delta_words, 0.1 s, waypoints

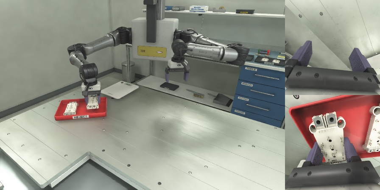R -272 520 948, 1 100 0, -99 1 -15, 52. L 186 417 1012, 0 100 0, -99 0 -13, 94. Base. Camera 576, 0 46 89, 100 0 0

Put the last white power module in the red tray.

R right 1 down 20 cw 1 close 16 L left 1 up 1 near 1 tipaway 0 B500500500
